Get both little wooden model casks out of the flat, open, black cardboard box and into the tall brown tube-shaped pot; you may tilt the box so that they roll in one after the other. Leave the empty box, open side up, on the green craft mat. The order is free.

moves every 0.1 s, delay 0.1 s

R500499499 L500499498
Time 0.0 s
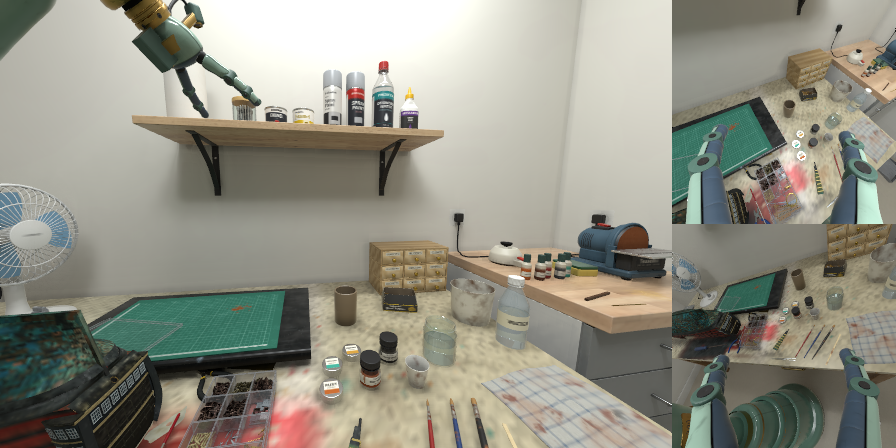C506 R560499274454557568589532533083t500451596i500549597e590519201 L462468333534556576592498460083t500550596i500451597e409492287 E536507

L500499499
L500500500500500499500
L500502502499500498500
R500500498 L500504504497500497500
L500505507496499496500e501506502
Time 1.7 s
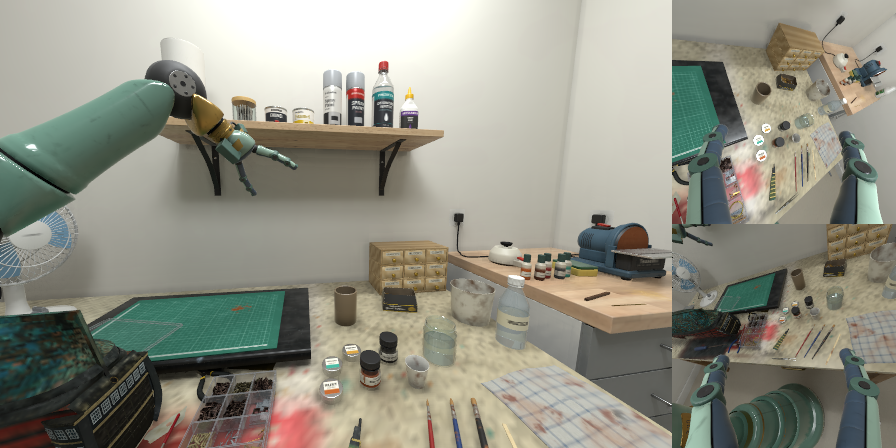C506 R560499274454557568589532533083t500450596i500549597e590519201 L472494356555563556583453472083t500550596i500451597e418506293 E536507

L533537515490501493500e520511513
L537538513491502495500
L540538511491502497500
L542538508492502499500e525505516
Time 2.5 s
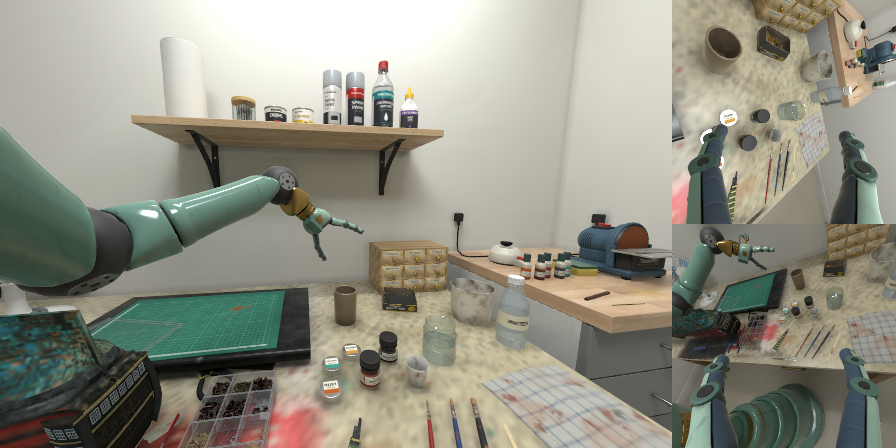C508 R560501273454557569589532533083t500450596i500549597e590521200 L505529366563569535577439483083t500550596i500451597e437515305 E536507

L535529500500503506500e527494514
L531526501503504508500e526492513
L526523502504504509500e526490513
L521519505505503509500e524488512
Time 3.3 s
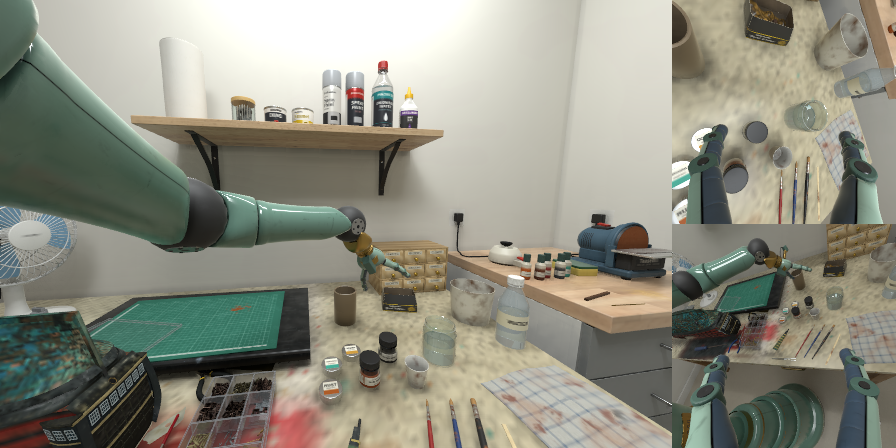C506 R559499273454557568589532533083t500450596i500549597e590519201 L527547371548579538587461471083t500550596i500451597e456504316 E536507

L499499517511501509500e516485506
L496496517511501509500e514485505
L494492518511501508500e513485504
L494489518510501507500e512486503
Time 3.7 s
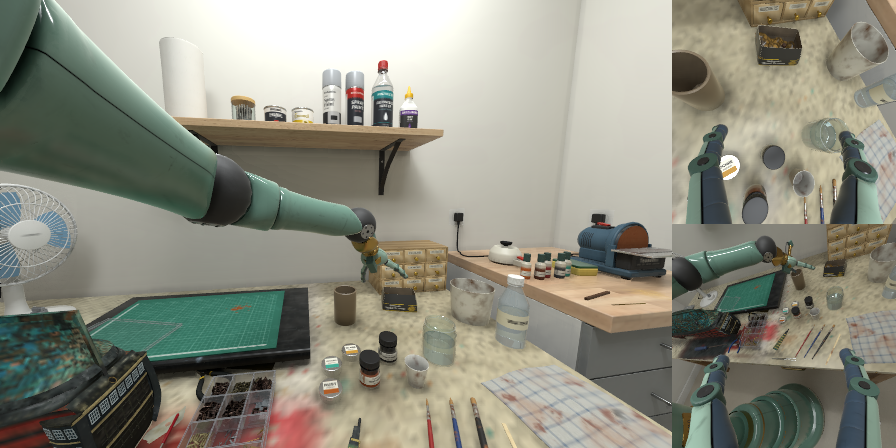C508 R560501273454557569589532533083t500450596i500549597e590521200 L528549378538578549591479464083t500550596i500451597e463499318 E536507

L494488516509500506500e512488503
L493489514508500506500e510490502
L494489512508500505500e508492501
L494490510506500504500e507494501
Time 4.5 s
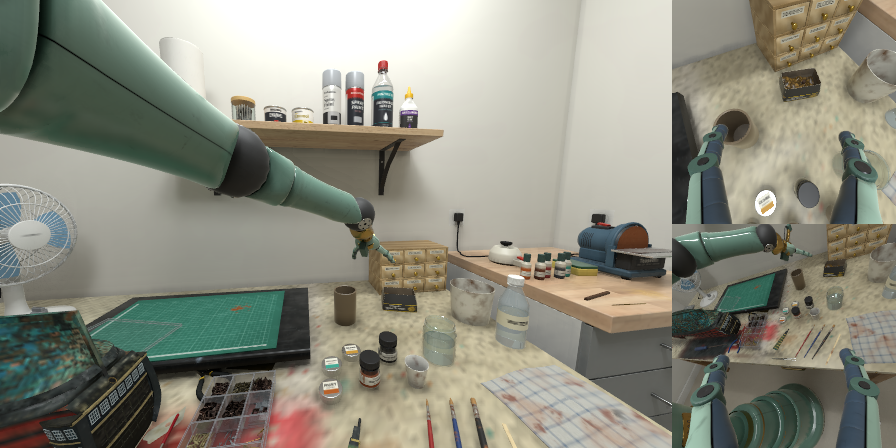C506 R559499273454557568589532533083t500450596i500549597e590519201 L523539390528571564592499461083t500550596i500451597e468489320 E536507

hold
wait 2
L499499497
L499498496
hold
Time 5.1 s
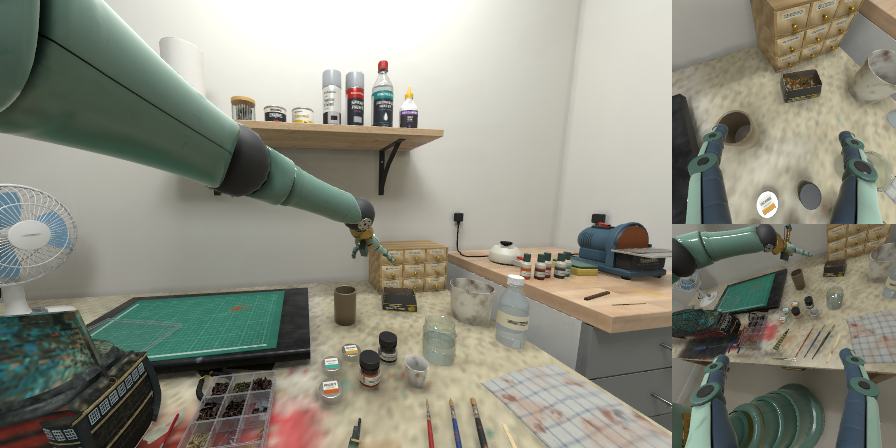C506 R559499273454557568589532533083t500450596i500549597e590519201 L523539391528571565592500461083t500550596i500451597e468489320 E536507

hold
hold
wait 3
Re502502504 Le500503501
L499498498
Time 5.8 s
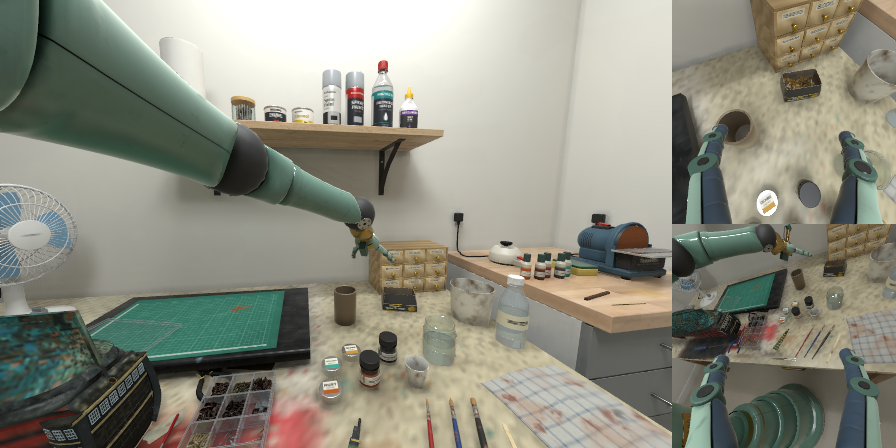C506 R559499273454557568589532533083t500450596i500549597e590519201 L523539390528571565592500461083t500550596i500451597e467488320 E536507

R500498499e503503506 Le499504501
Re504503507 Le499505501
Re504505508 Le499506501
R499499499e504504508 Le500505501
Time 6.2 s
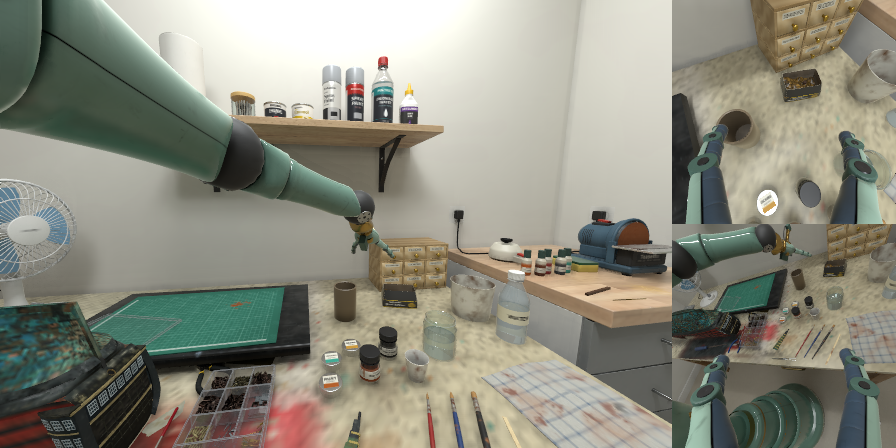C507 R559497273454557568589532533083t500450596i500549597e591518202 L522537389528571565592500461083t500550596i500451597e465488320 E536507

Re505504508 Le499506501
Re505505509 Le499507501
Re505505510 Le499508501
Re506505510 Le499508501
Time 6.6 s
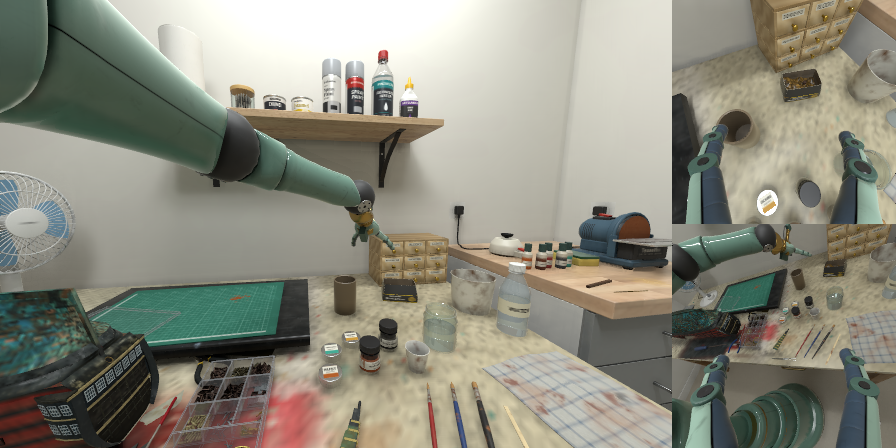C507 R562491270455557569589532532083t500450596i500549597e596515202 L526531387528571565592500460083t500550596i500451597e468485318 E536507

Re506505511 Le499509502
Re506506512 Le499510502
Re506506513 L499498499e499510502
Re506505513 Le499511502
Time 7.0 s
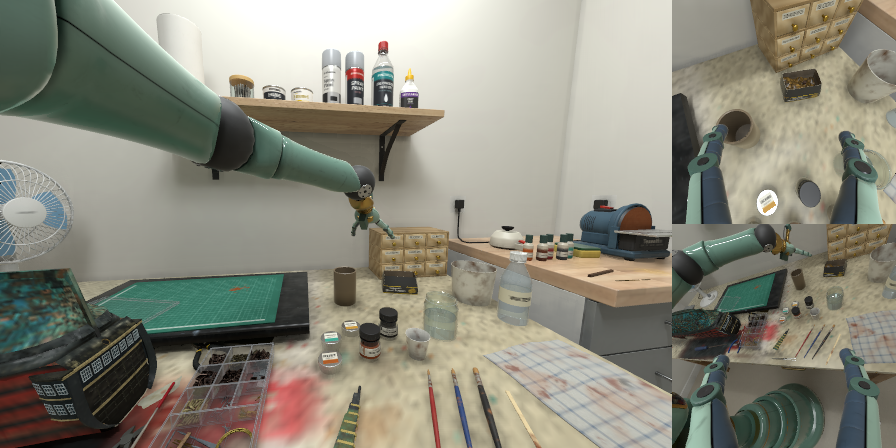C507 R559483272454557569589532533083t500450596i500549597e596508208 L523523389528571565592500461083t500550596i500451597e463480320 E536507

Re506505513 Le499512502
Re505505513 Le499513502
Re505505513 Le499513502
Re505505513 Le500513502
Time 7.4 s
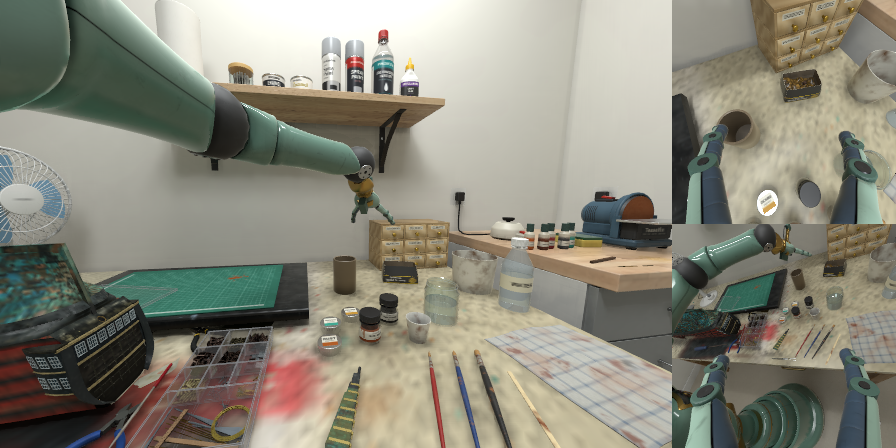C507 R559472272454557569589532533083t500450596i500549597e598500214 L522512389528571565592500461083t500550596i500451597e461474321 E536507

Re504504514 Le500513502
Re504504513 Le501513502
Re504504512 L499498498e501514502
Re503504513 Le501515502
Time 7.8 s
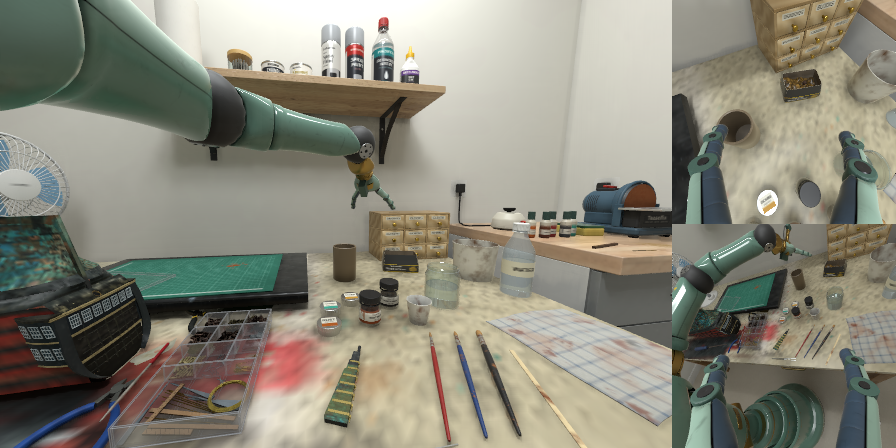C507 R559467271454557568589532533083t500450596i500549597e600497218 L522507388528571565592500461083t500550596i500451597e460475320 E536507

Re502504513 Le502514502
Re502503511 Le503513502
Re502503511 Le503514502
Re501504512 Le504515502
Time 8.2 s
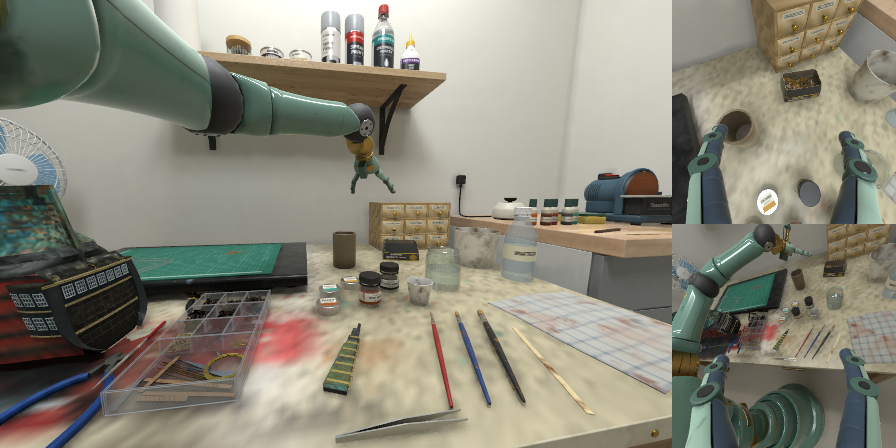C507 R560458273454557568589532533083t500450596i500549597e603489225 L523498390528571565592500461083t500550596i500451597e460472323 E536507

Re500503511 Le504515502
Re500503509 Le504513502
Re500503508 Le504512502
Re499503508 Le505512502
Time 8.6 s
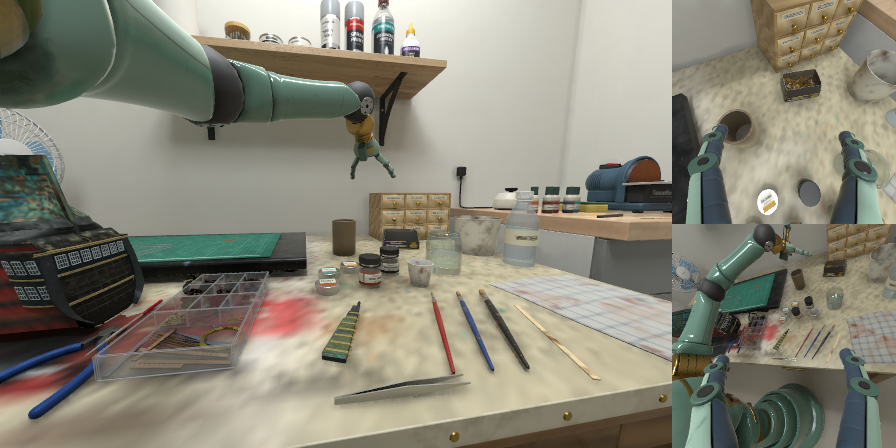C507 R559448272454557568589532534083t500450596i500549597e602480229 L521488388527571565592500462083t500550596i500451597e459468322 E536507

Re499503507 Le505511501
Re499503508 Le506512501
Re498504509 Le506514502
Re498503508 Le506512502
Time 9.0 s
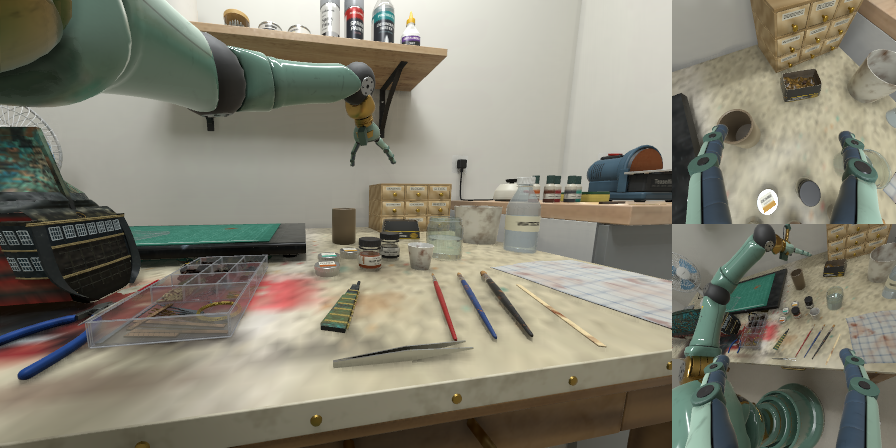C507 R555441274455557569589532532083t500450596i500549597e597474234 L519481392528571565592500460083t500550596i500451597e457465326 E536507

Re498503506 Le506510501
Re497504507 Le507512501
Re496504508 L499500499e508514502
Re496503507 Le508514502
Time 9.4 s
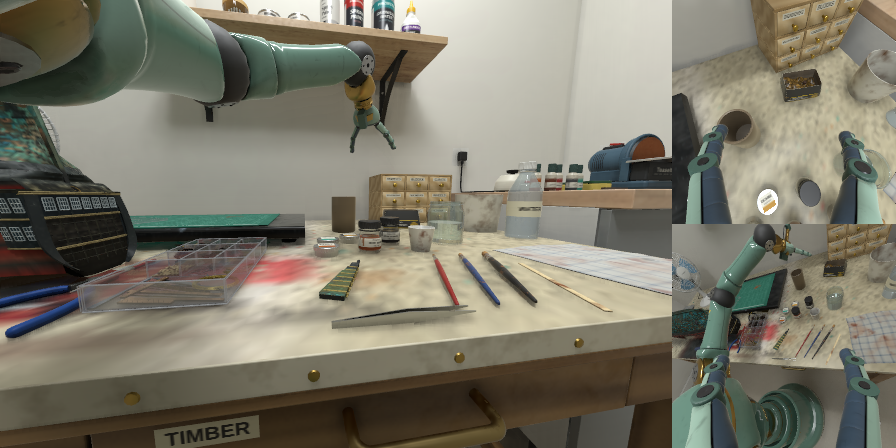C507 R562434272454557568589532533083t500450596i500549597e603467235 L524473389528571565592500461083t500550596i500451597e465463323 E536507

Re496503506 Le508513502
Re496504505 Le508512501
Re495504505 Le509512501
Re494504505 Le510512501
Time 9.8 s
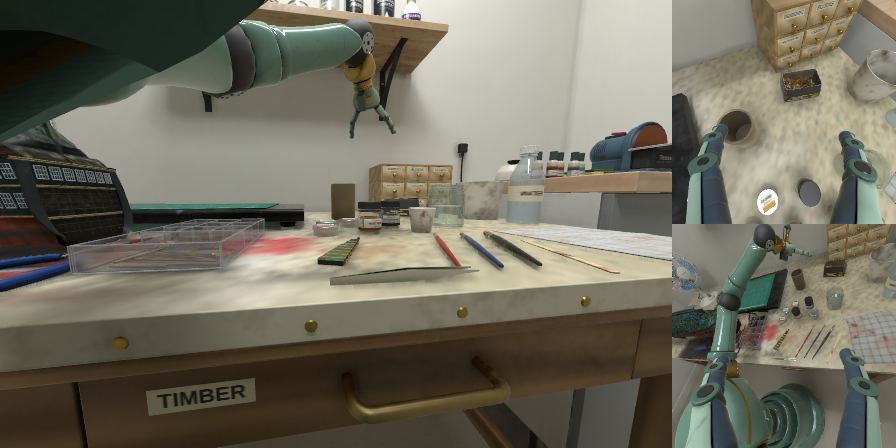C507 R557422268454557568589532533083t500450596i500549597e596456233 L520462385528571565592500461083t500550596i500451597e463457320 E536507

Re495504505 Le509511501
Re495503504 L500500498e508509501
Re496504503 Le508508501
R500501499e496504503 Le509508501
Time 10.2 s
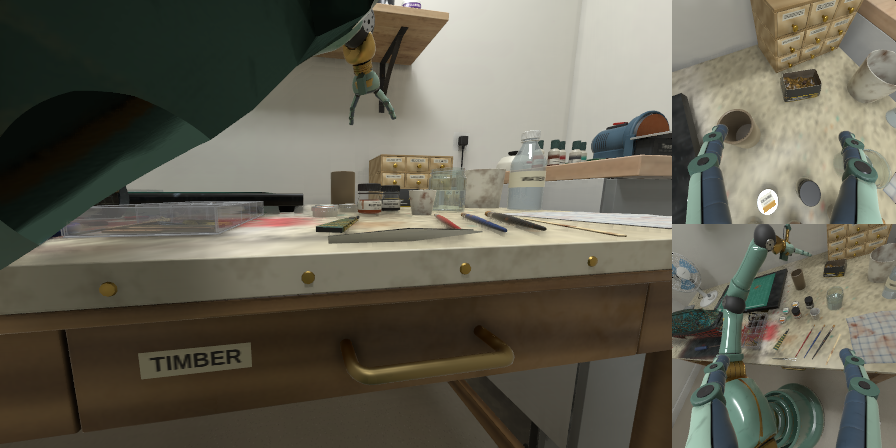C507 R557416269454557568589532533083t500450596i500549597e594451236 L520456386528571565592500461083t500550596i500451597e465455321 E536507

Re496503502 Le508507501
Re497503502 Le507506501
Re497502502 Le507505500
L500500499
